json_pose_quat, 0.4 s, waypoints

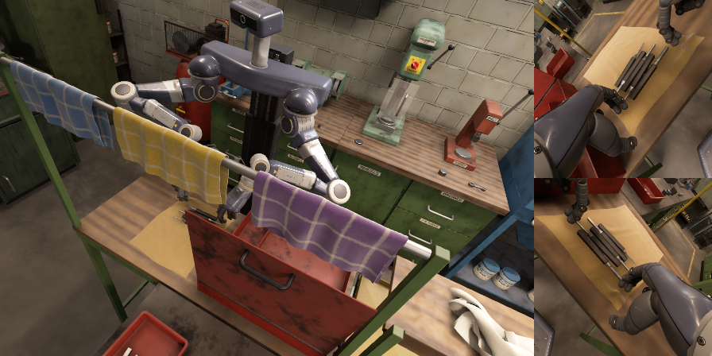R 370 -83 28, -7 -2 -100, 95 31 -7, 52, tips 15 13 124, 23 80 125, 6 80 126, -10 40 66, -21 39 59. L 376 121 29, -6 3 -100, -93 37 7, 51, tips 15 -14 125, 24 -80 125, 6 -80 125, -10 -40 66, -22 -39 59. Base. Camera 1013 450 873, -71 -24 -66, -44 89 15
{"right": {"position": [0.370, -0.083, 0.028], "rotation": [0.022, -0.586, -0.810, 0.027], "gripper": 0.052, "thumb": [0.015, 0.013, 0.124], "index": [0.023, 0.080, 0.125], "middle": [0.006, 0.080, 0.126], "ring": [-0.010, 0.040, 0.066], "little": [-0.021, 0.039, 0.059]}, "left": {"position": [0.376, 0.121, 0.029], "rotation": [0.019, 0.561, -0.827, -0.029], "gripper": 0.051, "thumb": [0.015, -0.014, 0.125], "index": [0.024, -0.080, 0.125], "middle": [0.006, -0.080, 0.125], "ring": [-0.010, -0.040, 0.066], "little": [-0.022, -0.039, 0.059]}, "base": [0.000, 0.000, 0.000]}

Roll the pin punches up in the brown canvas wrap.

{"right": {"position": [0.375, -0.083, 0.028], "index": [0.023, 0.081, 0.125], "middle": [0.006, 0.080, 0.125]}, "left": {"position": [0.381, 0.121, 0.029], "gripper": 0.052, "thumb": [0.015, -0.013, 0.125], "index": [0.024, -0.081, 0.125], "middle": [0.006, -0.079, 0.125], "little": [-0.021, -0.040, 0.059]}, "base": [-0.003, 0.000, 0.000]}
